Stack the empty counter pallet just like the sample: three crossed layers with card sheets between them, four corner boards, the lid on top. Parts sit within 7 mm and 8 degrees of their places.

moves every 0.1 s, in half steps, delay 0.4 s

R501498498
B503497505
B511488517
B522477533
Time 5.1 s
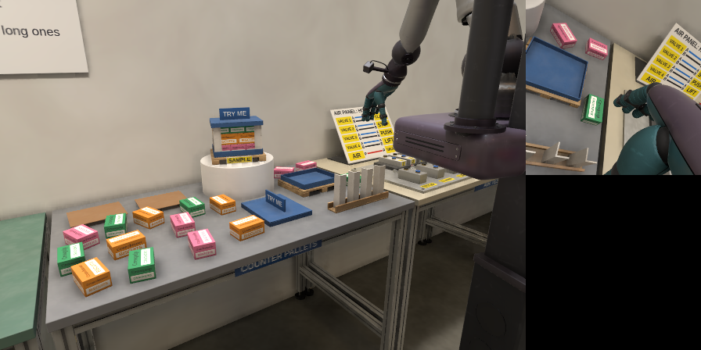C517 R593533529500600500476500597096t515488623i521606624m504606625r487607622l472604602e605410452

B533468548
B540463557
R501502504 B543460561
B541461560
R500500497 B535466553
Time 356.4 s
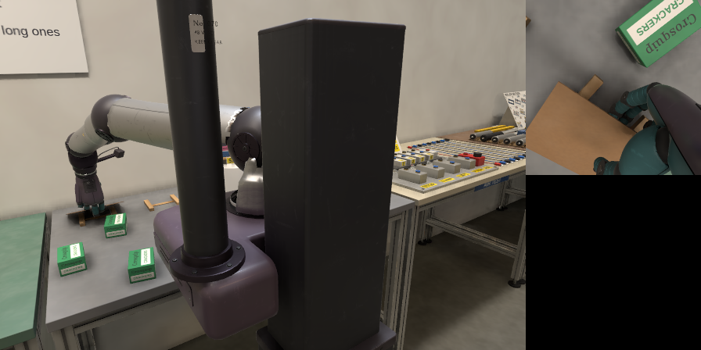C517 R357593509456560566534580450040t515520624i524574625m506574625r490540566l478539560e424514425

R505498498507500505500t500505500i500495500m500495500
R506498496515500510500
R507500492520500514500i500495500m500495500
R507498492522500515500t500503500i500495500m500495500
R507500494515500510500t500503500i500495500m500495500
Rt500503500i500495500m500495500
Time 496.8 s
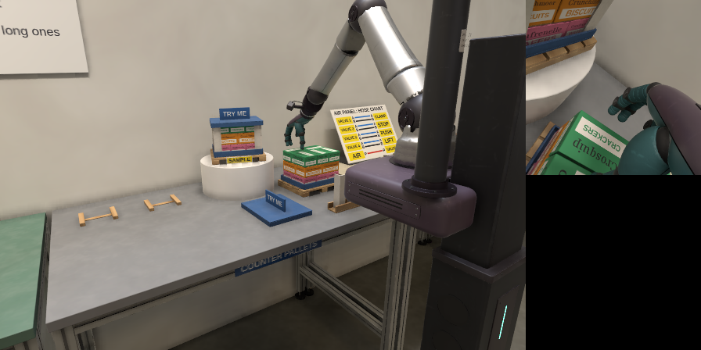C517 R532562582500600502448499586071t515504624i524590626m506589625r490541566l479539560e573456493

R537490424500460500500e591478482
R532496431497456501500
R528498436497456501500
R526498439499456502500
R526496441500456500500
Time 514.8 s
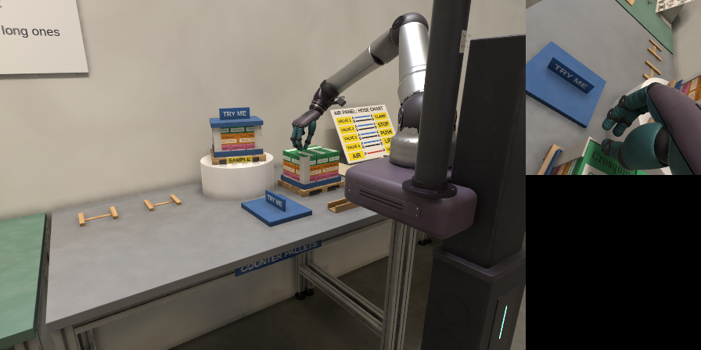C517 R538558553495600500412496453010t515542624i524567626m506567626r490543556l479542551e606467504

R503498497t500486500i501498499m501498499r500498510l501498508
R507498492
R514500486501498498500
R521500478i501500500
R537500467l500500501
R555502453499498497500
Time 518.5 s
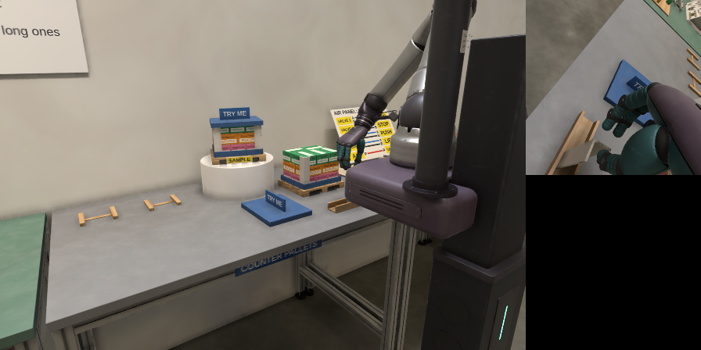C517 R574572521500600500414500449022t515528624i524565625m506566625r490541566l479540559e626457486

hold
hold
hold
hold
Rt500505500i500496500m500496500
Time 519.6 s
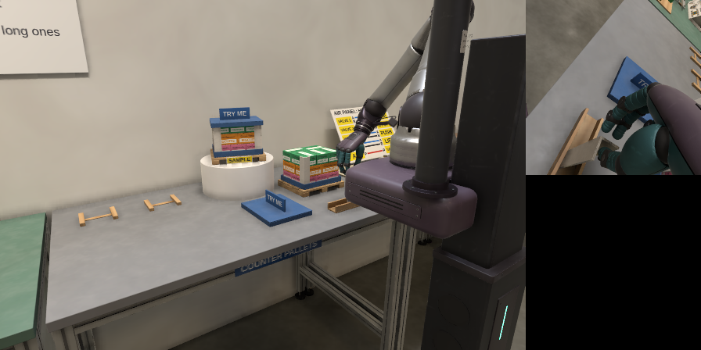C517 R574576521500600500414500449013t515533624i524561625m506561625r490541566l479540559e626459488

Rt500504500i500496500m500496500
Rt500504500i500496500m500496500
Rt500501500i499495500m500496500
Rt500503499i499499500m500500499
Rt501508497i499498498m500499498r500500499l500500499
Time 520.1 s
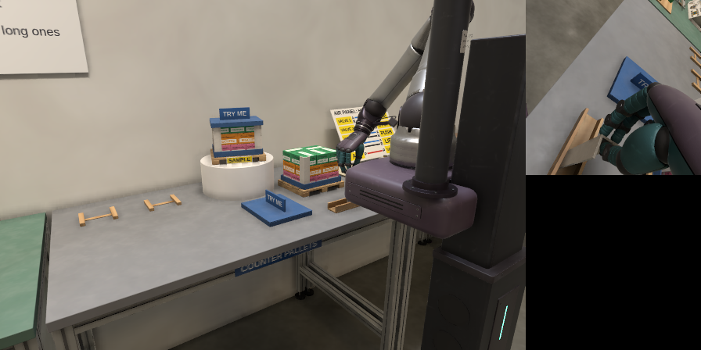C517 R574576521500600500414500449002t515538624i524555625m506555625r490541566l479540559e626459488

Rt501513496i499497498m500497498r500500497l500500497
Ri499496498m500495498
Rt501510496i499495498r500500497l500500497
Ri499494498r500500497l500500498
Rl500501498
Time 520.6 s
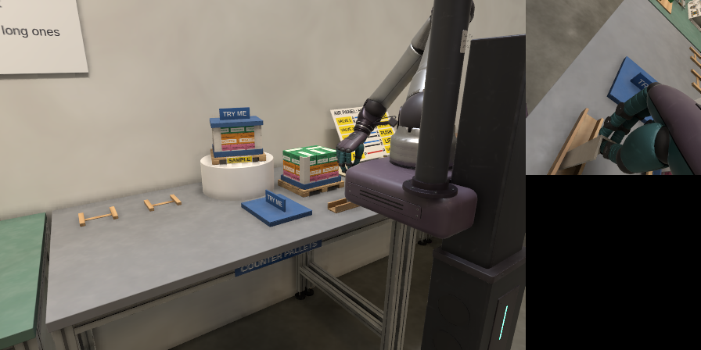C517 R574576521500600500414500449000t515540624i524554625m506555625r490541565l479540558e626459488

Rr500500497l500501498
hold
Rr500501497l500501498
hold
hold
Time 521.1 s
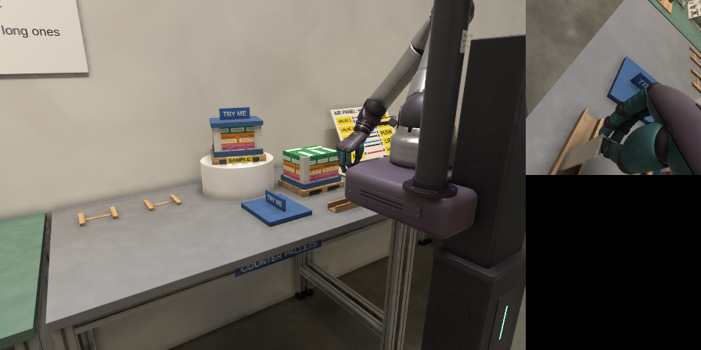C517 R574576521500600500414500449000t515540624i524554625m506555625r490541560l479541554e626459488

R501494498r500501498l500501498
R500488500
R500478500
R501470498
R500462500
R497454501
R491442507500510500500
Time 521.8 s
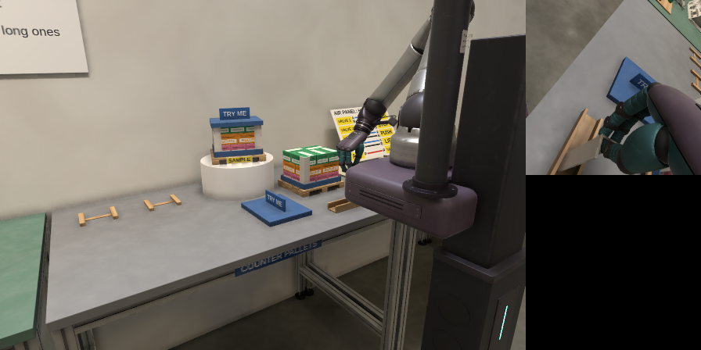C517 R574574521500600500414500449000t515540624i524554625m506554625r490542556l478542550e626458487

R486430514500524500500
R478420523500538500500
R470416531499546502500
R463416539499550502500
R459418544499550502500
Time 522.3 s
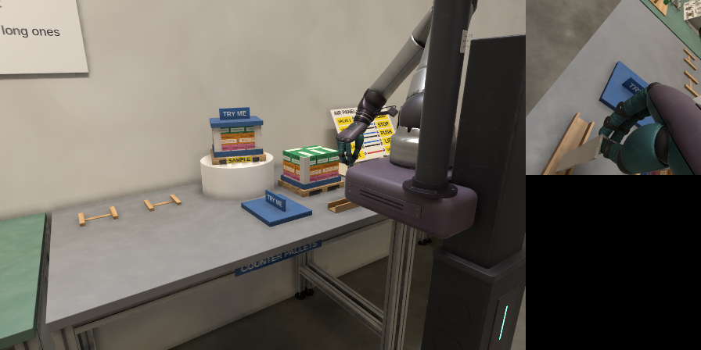C517 R573565523500600500412500453000t515540624i524554625m506554625r490542556l478542550e624453482

R456422547501550503500
R453424548501550503500
R452426550501552503500
R451426552501552503500
R450432555501552503500
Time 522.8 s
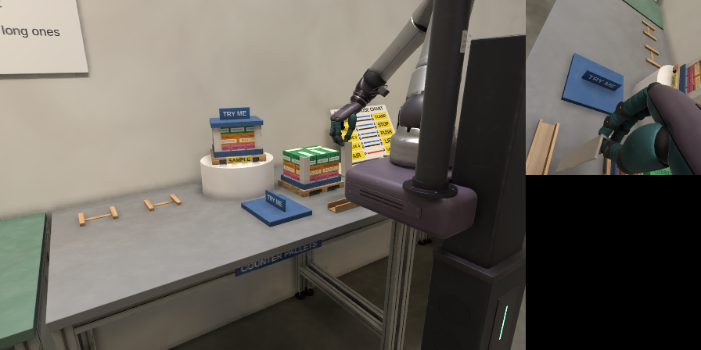C517 R566548531499600500401499485000t515540624i524554625m506554625r490542556l478542550e618445472

R447440558501550503500
R442454565501552503500
R437468567501552503500
R434482568501552503500
R431490570501550503500
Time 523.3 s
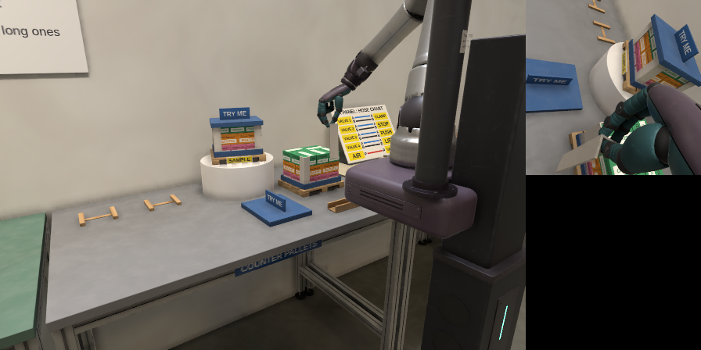C517 R556534542498600500402498520000t515540624i524554625m506554625r490542556l478542550e610440467

R431496570502550501500
R431498571502552501500
R431498571502552501500t502509497m499494497r500501500
R431498571502552501500
R433498570502550501500
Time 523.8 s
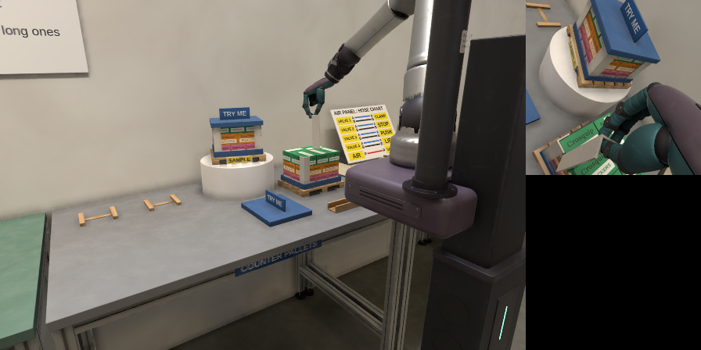C517 R543530557497600501416497553000t515540624i524553625m506554625r490542556l478542550e601440472

R433498570502548501500
R439502566502544501500
R447504558502536501500
R457508548502524501500
R466510538
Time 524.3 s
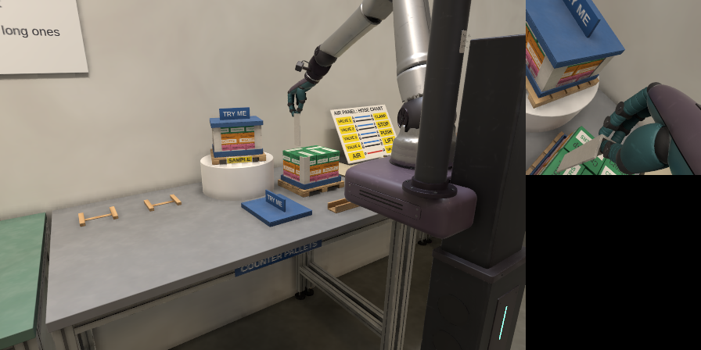C517 R529530572497600502440497580000t515540624i524554625m505554624r490543556l478542550e585443478

R473514530
R480518524
R484518517
R489514513t501510497m500496498
hold
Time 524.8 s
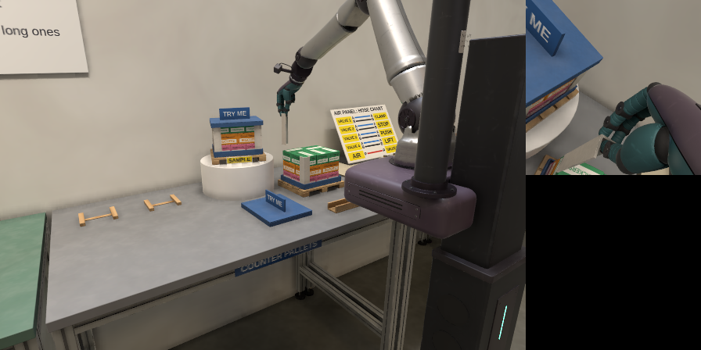C517 R520532582497600502453496588000t515540624i524554625m505554624r490543556l478542550e573448483

hold
hold
hold
hold
R503500499
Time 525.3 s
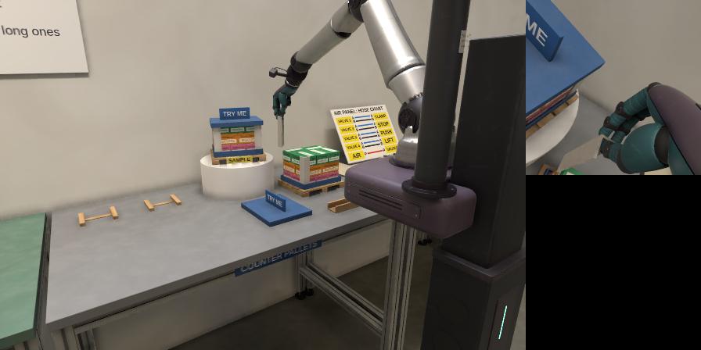C517 R517534585497600503454496588000t515540624i524554625m506554625r490543556l478542550e571451486

hold
R504500500
hold
hold
R503498499
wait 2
R500520496501496496500
R500542494502492494500
R500562494502492494500
R501566496
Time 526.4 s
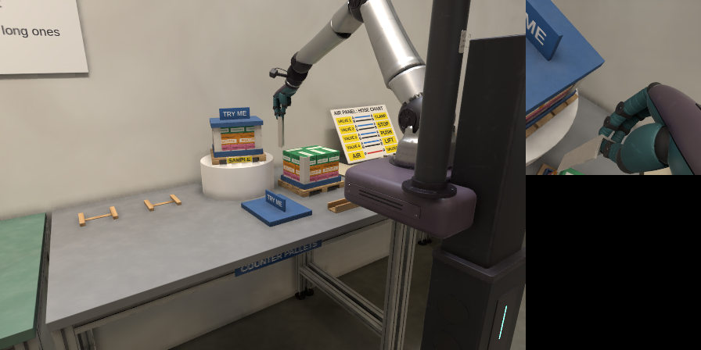C517 R518535585497600503454496588000t515540624i524554625m506554625r490543556l478542550e571451486

R503566497
R503566497
R504564500
R504562500
R505554498
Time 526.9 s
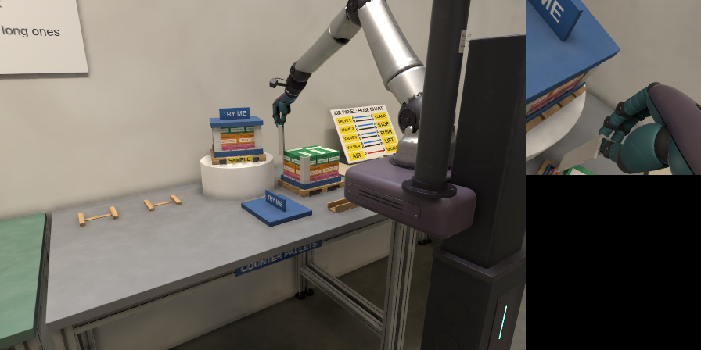C517 R518545584500600504450497587000t515540624i524554625m506554625r490543556l478542550e570454489

R505544498
R505538498
R507532498
R508526497
R510518496
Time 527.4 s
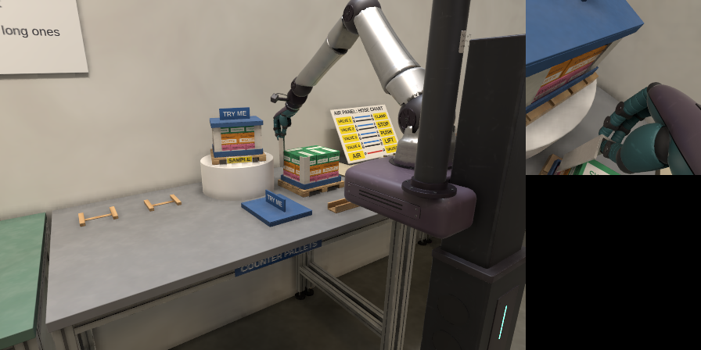C517 R518558584500600504450497587000t515540624i524554625m506554625r490543556l478542550e569458494

R510512496
R512508496
hold
hold
hold
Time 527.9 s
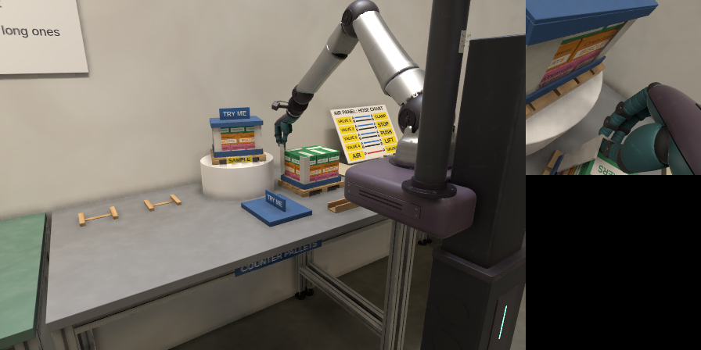C517 R519563584499600504450496587000t515540624i524554625m506554625r490543556l478542550e569460496

hold
R501502498
R501504498
R501508498
R503508499
R501506498
R501504498
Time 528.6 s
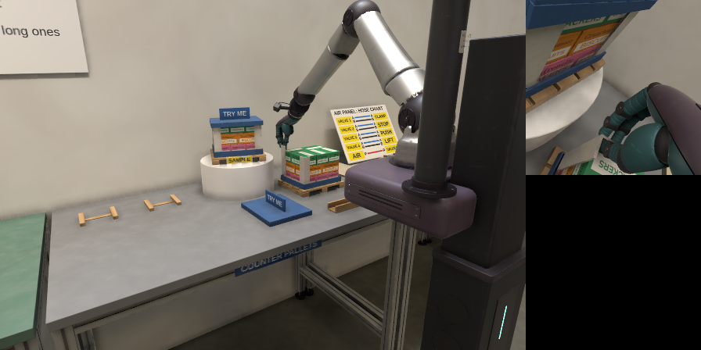C517 R520564584499600504450496587000t515540624i524554625m506554625r490543556l478542550e569460496

R501502498
hold
hold
hold
Rt500505498i499497499m500498499
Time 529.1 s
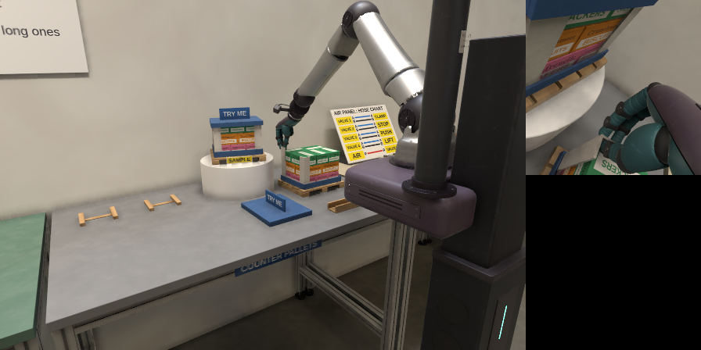C517 R520565584499600504450496587000t515540624i524554625m506554625r490543556l478542550e569461497

Rt499500500i500499500m500499500
Rt500498500i500502500m500502500
Rt500496500i500504500m500504500
Rt500494500i500507500m500506500r500499502l500499501
Rr500500504l501498505
Ri500503500r500499504l500498504
Rr500497504l500498505
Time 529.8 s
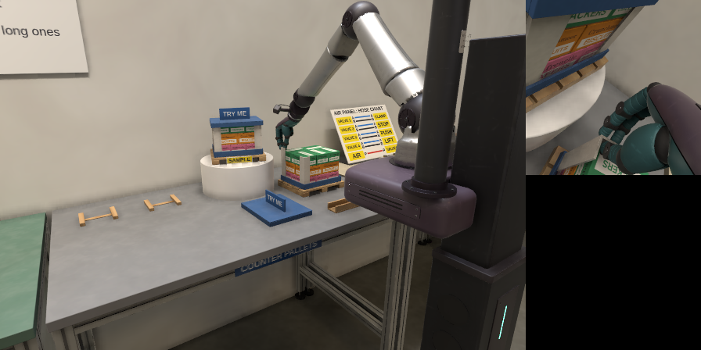C517 R520565584499600504450496587003t515538624i524556625m506556625r490543556l478542550e569461497

Rr500498504l500499504
Rr500499505l501499504
Rl501500502
Rt501499500l500500501
Rl500500501
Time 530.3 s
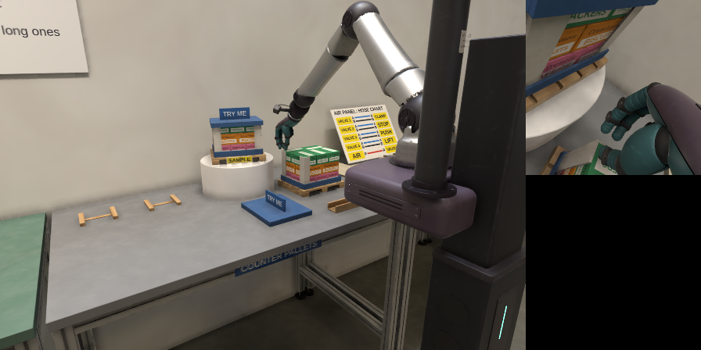C517 R520565584499600504450496587013t515533624i524561625m506561625r490540562l478539557e569461497

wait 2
R503494499
R503486499
R501476498
R504466495500498500500
R517462485500490500500
R532462474500482500500t499500500
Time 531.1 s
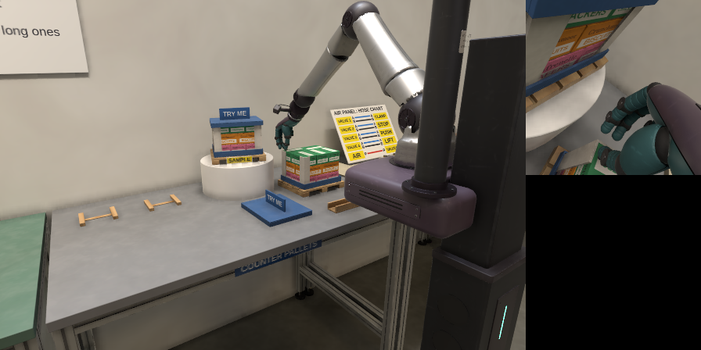C517 R520565584500600504450496587014t515532624i524561625m506561625r490540566l479539560e569461497

R550470462500470500500
R559480455500462500500
R565490450498456499500
R567494451498452499500
R567496449498452499500
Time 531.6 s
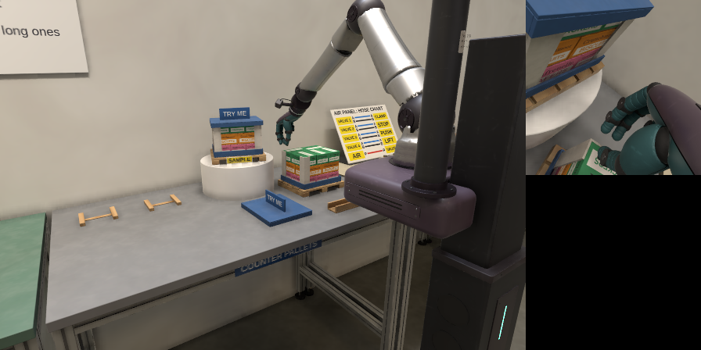C517 R523559581499600504445496584014t515532624i524561625m506561625r490540566l479539560e578456494

R567498451498452499500
R565496450500452500500
R563498450500452500500
R566498449498450499500
R567500449498450499500
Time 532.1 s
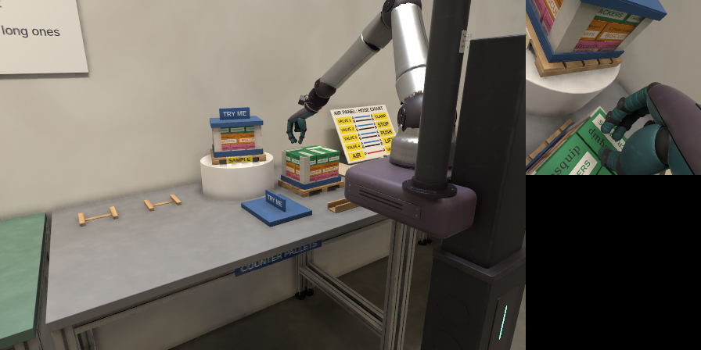C517 R536557572500600503423498563014t515532624i524561625m506561625r490540566l479539560e603456495

R567500449497452501500
R566502449497452501500
R564500448498452499500
R562500447498452499500
R562502447498452499500
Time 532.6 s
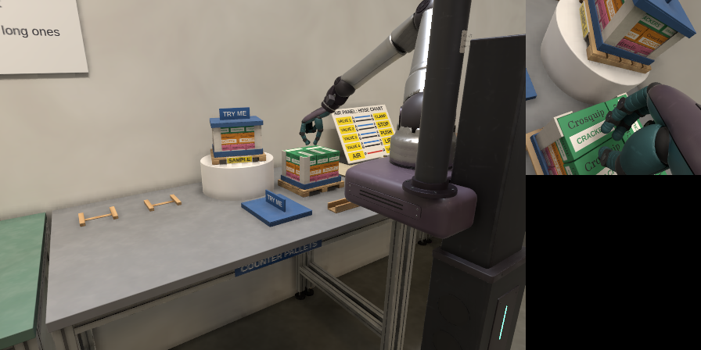C517 R548557562499600503406499534014t515532624i524561625m506561625r490540566l479539560e623461493

R562504447498452499500
R562506447498452499500
R561506449498452499500
R564510448499452497500
R563512450499452497500
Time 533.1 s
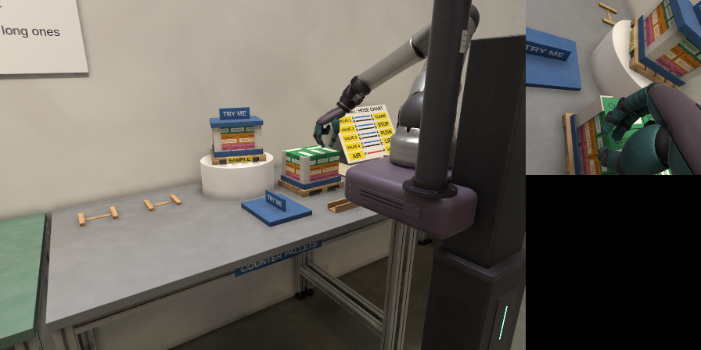C517 R561558551499600502400499501014t515532624i524561625m506561625r490540566l479539560e635465489

R563520450499454497500
R560528451498456499500
R555534455498466499500
R549534459498476499500
R541530467499486497500
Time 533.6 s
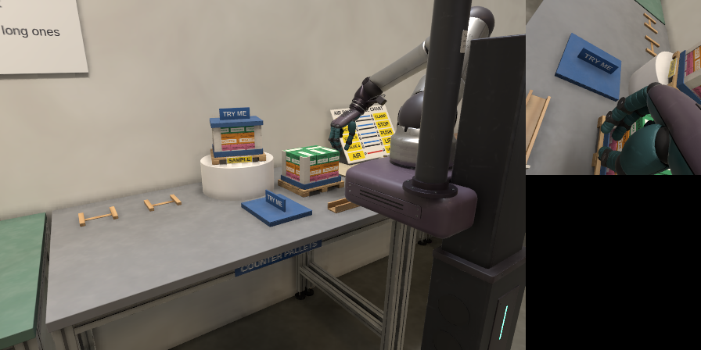C517 R573560541499600501405500468014t515532624i524561625m506561625r490540566l479539560e642469486

R534528473
R529524477
R523520481
R517516483500500500500
R514512486
